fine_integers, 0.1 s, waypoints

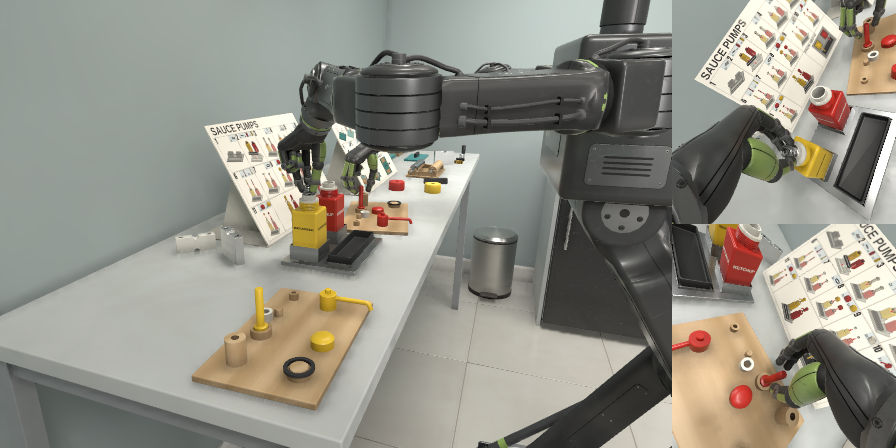R 520 -303 79, 0 0 -100, 77 64 0, 27, tips 15 26 125, 23 68 126, 7 68 125, -10 41 66, -21 39 60. L 543 51 162, 0 0 -100, -76 65 0, 12, tips 15 -31 124, 24 -59 126, 6 -59 125, -10 -43 56, -22 -42 51. Base. Camera 232 896 372, 27 -91 -31, -96 -29 0
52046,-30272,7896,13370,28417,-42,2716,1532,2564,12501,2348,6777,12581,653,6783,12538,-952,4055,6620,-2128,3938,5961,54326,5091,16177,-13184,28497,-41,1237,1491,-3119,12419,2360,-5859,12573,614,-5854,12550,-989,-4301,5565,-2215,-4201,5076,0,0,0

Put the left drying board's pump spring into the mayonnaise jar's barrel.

52053,-30260,7916,13429,28361,1,2368,1532,2965,12401,2348,6477,12581,653,6683,12538,-951,4054,6628,-2113,3900,5928,54323,5095,16194,-13382,28426,-11,0,1491,-3519,12319,2360,-5659,12473,614,-5654,12450,-1003,-4324,5626,-2182,-4206,5080,-11,52,2
